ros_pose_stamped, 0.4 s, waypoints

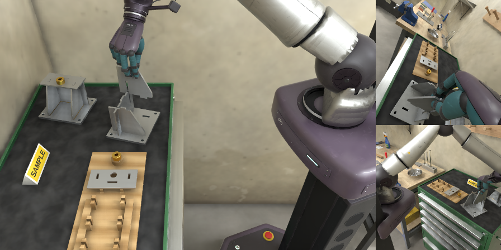R 399 -384 169, 6 3 -100, 62 78 6, 0, tips 16 37 124, 24 50 126, 6 51 125, -10 43 56, -22 42 51. Base. Camera 540 406 720, -26 -68 -69, -94 35 0
pose: {position: {x: 0.3990, y: -0.3839, z: 0.1694}, orientation: {x: 0.327, y: 0.944, z: 0.025, w: 0.022}}
gripper: {position: 0.0000}
thumb: {thumb_x: 0.0157, thumb_y: 0.0369, thumb_z: 0.1237}
index: {index_x: 0.0239, index_y: 0.0501, index_z: 0.1256}
middle: {middle_x: 0.0065, middle_y: 0.0510, middle_z: 0.1248}
ring: {ring_x: -0.0105, ring_y: 0.0432, ring_z: 0.0556}
little: {little_x: -0.0218, little_y: 0.0416, little_z: 0.0508}
base: {forward: 0.0000, left: 0.0000, turn_left: 0.000}

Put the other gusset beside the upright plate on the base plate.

pose: {position: {x: 0.3992, y: -0.3834, z: 0.1425}, orientation: {x: 0.327, y: 0.944, z: 0.025, w: 0.022}}
thumb: {thumb_x: 0.0232, thumb_y: 0.0739, thumb_z: 0.1037}
index: {index_x: 0.0174, index_y: 0.0296, index_z: 0.1154}
middle: {middle_x: 0.0046, middle_y: 0.0344, middle_z: 0.1141}
ring: {ring_x: -0.0103, ring_y: 0.0427, ring_z: 0.0556}
little: {little_x: -0.0212, little_y: 0.0411, little_z: 0.0516}
